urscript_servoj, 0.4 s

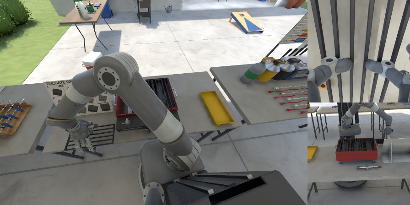R joints -35 39 35 100 -44 58 -105, 325 493 74, 0 0 -100, -99 13 0, 24, tips 0 -24 160, 30 95 176, 0 23 162, -30 96 176. Torso joints 655. Base. Head -15 55. Camera 10 139 774, 55 -15 -82, -26 -97 0
servoj([-0.6149, 0.6869, 0.6135, 1.7491, -0.7721, 1.0113, -1.8260])
rq_move(215)
set_thumb([0.000, -0.024, 0.160])
set_index([0.030, 0.095, 0.176])
set_middle([0.000, 0.023, 0.162])
set_ring([-0.030, 0.096, 0.176])
set_torso([0.655])
set_base([0.000, 0.000, 0.0000])
set_head([-0.2626, 0.9597])

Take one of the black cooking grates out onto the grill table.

servoj([-0.6264, 0.7244, 0.5943, 1.7544, -0.7872, 0.9626, -1.7926])
rq_move(240)
set_thumb([0.000, -0.001, 0.144])
set_middle([0.000, -0.013, 0.136])
set_base([0.000, 0.000, 0.0001])
set_head([-0.2654, 0.9593])
